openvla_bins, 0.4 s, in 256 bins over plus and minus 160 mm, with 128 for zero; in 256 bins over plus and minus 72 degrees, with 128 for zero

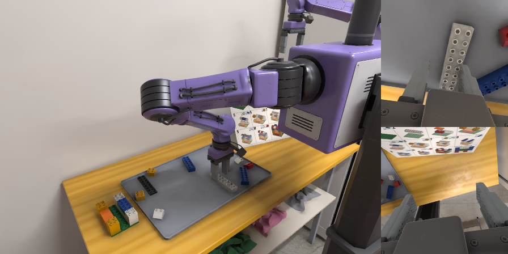R 473 -366 1143, 2 90 43, 88 -22 42, 94. L 116 184 957, 1 91 42, 79 -27 55, 45. Base. Camera 640, -2 -90 -43

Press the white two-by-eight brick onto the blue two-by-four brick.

128 128 128 128 128 128 255 134 132 134 128 128 128 118 128 128 128
